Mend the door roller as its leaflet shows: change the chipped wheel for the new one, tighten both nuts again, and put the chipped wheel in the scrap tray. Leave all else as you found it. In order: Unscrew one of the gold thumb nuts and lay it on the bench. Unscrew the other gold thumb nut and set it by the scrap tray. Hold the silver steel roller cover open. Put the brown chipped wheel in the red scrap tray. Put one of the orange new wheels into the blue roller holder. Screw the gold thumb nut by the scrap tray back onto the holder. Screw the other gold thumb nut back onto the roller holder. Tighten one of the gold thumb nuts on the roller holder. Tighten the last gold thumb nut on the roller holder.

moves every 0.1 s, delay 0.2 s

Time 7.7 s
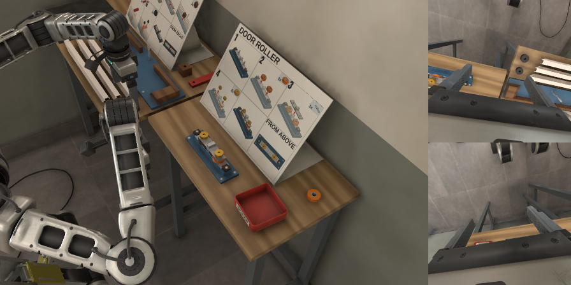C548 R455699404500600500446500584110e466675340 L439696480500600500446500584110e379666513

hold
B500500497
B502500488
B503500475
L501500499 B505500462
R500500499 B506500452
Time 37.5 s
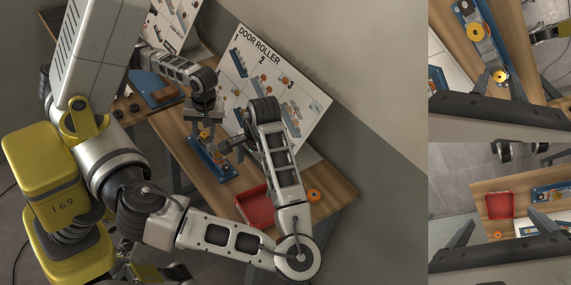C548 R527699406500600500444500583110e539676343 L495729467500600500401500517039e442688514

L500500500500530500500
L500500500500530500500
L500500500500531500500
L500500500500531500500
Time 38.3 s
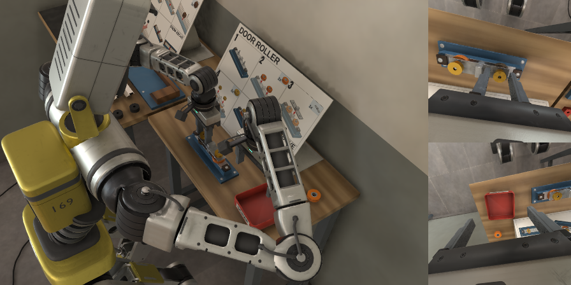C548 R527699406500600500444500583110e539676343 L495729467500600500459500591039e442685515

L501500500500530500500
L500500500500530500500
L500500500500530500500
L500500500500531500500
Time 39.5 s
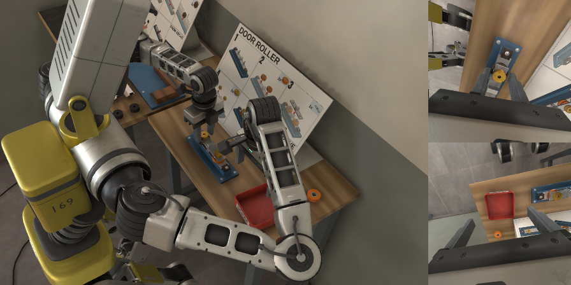C548 R527699406500600500444500583110e539676343 L495729467500600499580500560039e442682516

L500501500500515500500
hold
hold
hold
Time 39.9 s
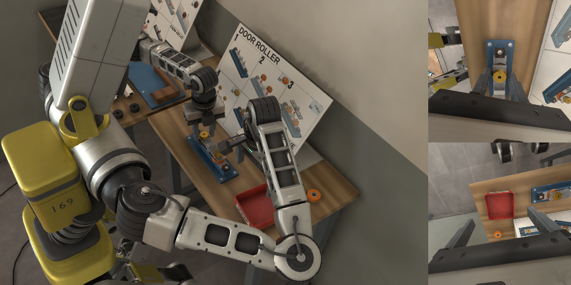C548 R527699406500600500444500583110e539676343 L495729467500600499594500533039e442681516

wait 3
L500500499500500500496
hold
L500500500500500500496
L500500501500500500496
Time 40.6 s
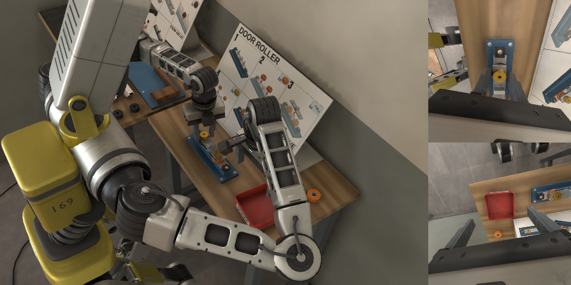C548 R527699406500600500444500583110e539676343 L495729467500600500594500534035e443681516

L500500500500500500496
L500500500500500500496
L500500500500500500496
L500500500500500500496
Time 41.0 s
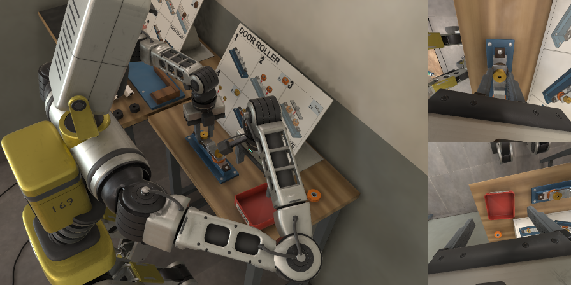C548 R527699406500600500444500583110e539676343 L495729467500600499594500534027e443681516

L500500500500500500496
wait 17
L500500500500496500500
L500500500500483500500
L500500500500471500500
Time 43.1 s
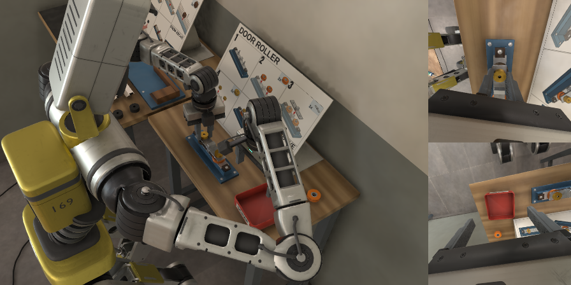C548 R527699406500600500444500583110e539676343 L495729467500600499593500536025e443681516

L500499500500466500500
L500499500500466500500
L500499500500466500500
L500499500500465500500
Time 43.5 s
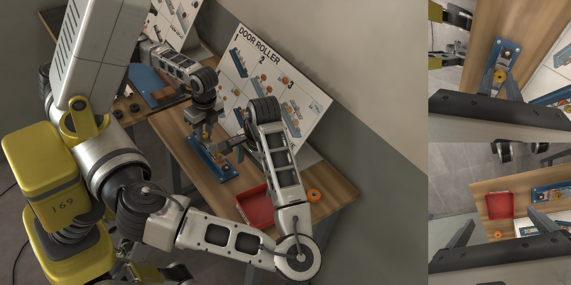C548 R527699407500600500444500583110e539676343 L495729467500600499571500570025e442682516

L500499500500465500500
L500499500500466500500
L500499500500466500500
L500499500500465500500
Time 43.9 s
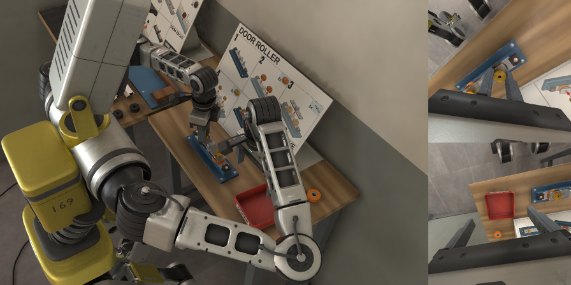C548 R527699407500600500444500583110e539676343 L495729467500600500520500598025e442685515

L500499500500465500500
L500500500500470500500
L500500500500483500500
hold
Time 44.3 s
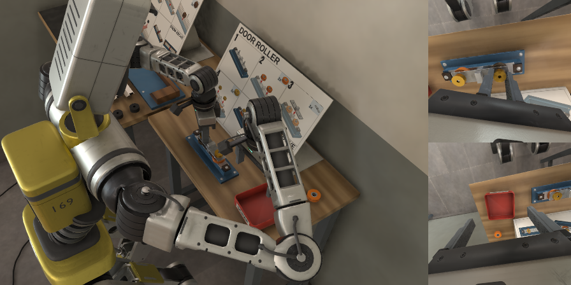C548 R527699407500600500444500583110e539676343 L495729467500600500471500596025e442687515

hold
L500500500500500500500
hold
L500499500
Le500494502
hold
L500500500e500504499
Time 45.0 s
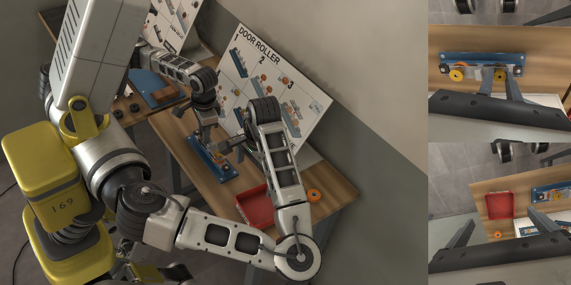C548 R527699407500600500444500583110e539676343 L495729467501600500466500594025e442686515

hold
hold
hold
hold
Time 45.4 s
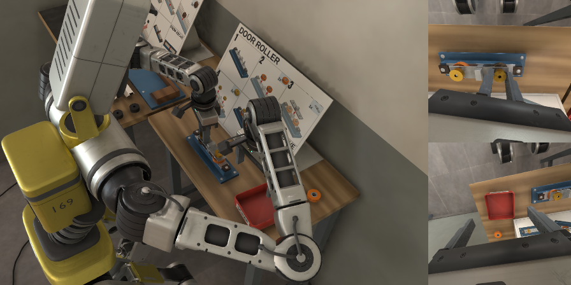C548 R527699406500600500444500583110e539676343 L495729467500600500466500594025e442687515

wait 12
L500500500500500500515
L500500500500500500514
hold
hold
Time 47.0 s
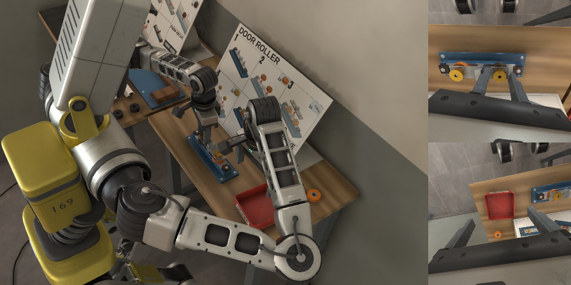C548 R527699406500600500444500583110e539676343 L495729467501600500466500594039e442687515

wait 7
L500500500500500500494
L499500499e500495501
hold
hold
L500500501500506500500e500493502
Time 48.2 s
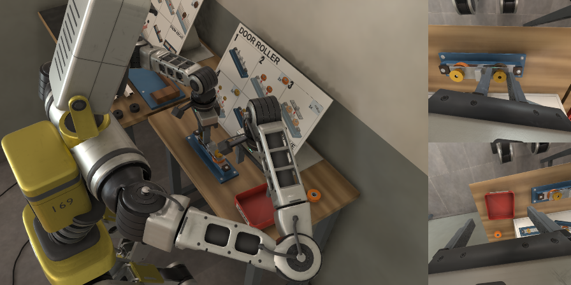C548 R527699407500600500444500583110e539676343 L495728467500600500466500594033e442686515

L500500501500518500500
L500500500500531500500
L500500499500542500500
L501500500500549500500
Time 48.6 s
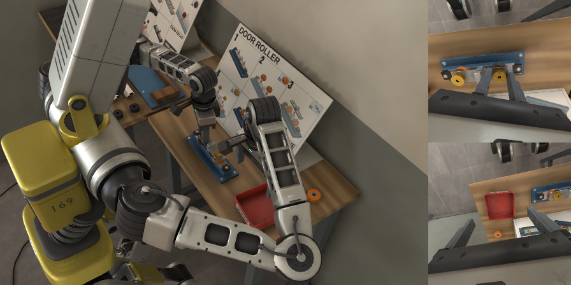C548 R527699407500600500444500583110e539676343 L495729467500600500492500600033e442684516

L500500500500551500500e501491502
L500500500500551500500
L500500500500551500500
L500500500500551500500
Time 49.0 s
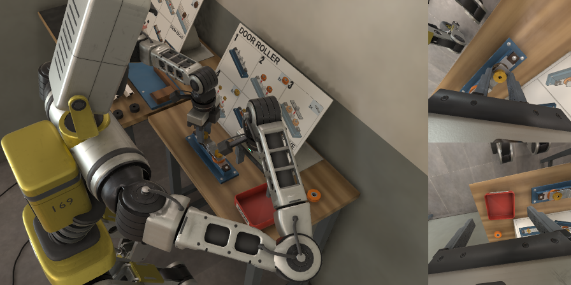C548 R527699406500600500444500583110e539676343 L495729467500600500554500584033e442682516

L500500501500551499500
L500500501500551499500
L500500500501551500500
L500500500501551500500
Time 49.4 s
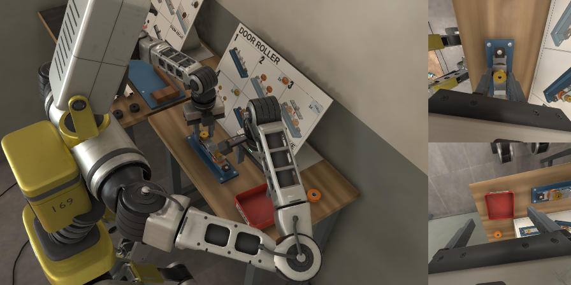C548 R527699407500600500444500583110e539676343 L495729467500600499599500513033e442679517

L500500500500551500500e500493501
L500500500500551500500
L500499500500551500500
L500500499500546500500
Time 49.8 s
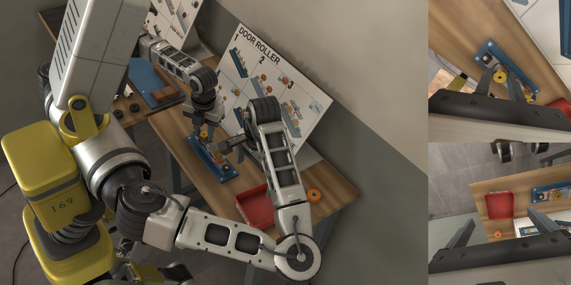C548 R527699407500600500444500583110e539675343 L495729467500600500580500440033e443677517

L501500500500537500500
L500500500500524500500
L500500500500511500500
hold
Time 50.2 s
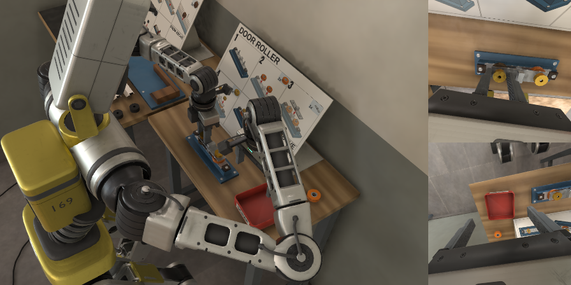C548 R527699406500600500444500583110e539676343 L495729467500600500536500407033e443676517

hold
L500500500500499499488
hold
L500500500500500500500
